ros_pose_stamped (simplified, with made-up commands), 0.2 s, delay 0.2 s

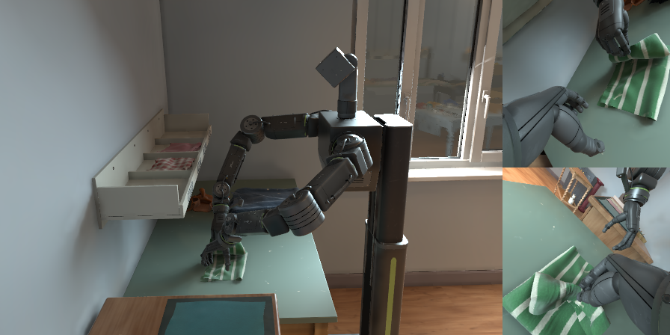R 493 -10 74, 0 0 -100, -1 100 0, 0, tips 10 29 105, 17 41 105, 5 42 107, -11 39 103, -23 40 92. L 501 183 100, 0 0 -100, -82 57 0, 60, tips 12 -3 104, 18 -75 105, 3 -75 105, -11 -75 102, -23 -77 91. Base. Camera 372 1499 867, 1 -95 -31, -100 0 -2
right_pose: {position: {x: 0.4931, y: -0.0104, z: 0.0743}, orientation: {x: -0.004, y: 1.000, z: -0.002, w: 0.001}}
right_gripper: {position: 0.0002}
right_thumb: {thumb_x: 0.0103, thumb_y: 0.0288, thumb_z: 0.1054}
right_index: {index_x: 0.0170, index_y: 0.0413, index_z: 0.1052}
right_middle: {middle_x: 0.0048, middle_y: 0.0418, middle_z: 0.1066}
right_ring: {ring_x: -0.0107, ring_y: 0.0391, ring_z: 0.1028}
right_little: {little_x: -0.0227, little_y: 0.0402, little_z: 0.0920}
left_pose: {position: {x: 0.5008, y: 0.1832, z: 0.0999}, orientation: {x: -0.461, y: 0.887, z: 0.000, w: 0.001}}
left_gripper: {position: 0.0598}
left_thumb: {thumb_x: 0.0123, thumb_y: -0.0028, thumb_z: 0.1043}
left_index: {index_x: 0.0176, index_y: -0.0752, index_z: 0.1054}
left_middle: {middle_x: 0.0029, middle_y: -0.0753, middle_z: 0.1047}
left_ring: {ring_x: -0.0109, ring_y: -0.0754, ring_z: 0.1021}
left_little: {little_x: -0.0234, little_y: -0.0772, little_z: 0.0908}
base: {forward: 0.0000, left: 0.0000, turn_left: 0.000}

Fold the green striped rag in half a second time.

right_pose: {position: {x: 0.4940, y: 0.0124, z: 0.0564}, orientation: {x: -0.018, y: 1.000, z: -0.001, w: 0.002}}
right_gripper: {position: 0.0000}
right_thumb: {thumb_x: 0.0142, thumb_y: 0.0515, thumb_z: 0.0971}
right_index: {index_x: 0.0163, index_y: 0.0287, index_z: 0.0993}
right_middle: {middle_x: 0.0043, middle_y: 0.0338, middle_z: 0.1022}
right_ring: {ring_x: -0.0104, ring_y: 0.0384, ring_z: 0.1023}
right_little: {little_x: -0.0231, little_y: 0.0405, little_z: 0.0920}
left_pose: {position: {x: 0.5007, y: 0.1834, z: 0.0998}, orientation: {x: -0.461, y: 0.887, z: 0.000, w: 0.001}}
left_gripper: {position: 0.0599}
left_thumb: {thumb_x: 0.0124, thumb_y: -0.0028, thumb_z: 0.1043}
left_index: {index_x: 0.0176, index_y: -0.0754, index_z: 0.1054}
left_ring: {ring_x: -0.0109, ring_y: -0.0756, ring_z: 0.1021}
left_little: {little_x: -0.0232, little_y: -0.0774, little_z: 0.0905}
base: {forward: 0.0002, left: 0.0001, turn_left: 0.000}
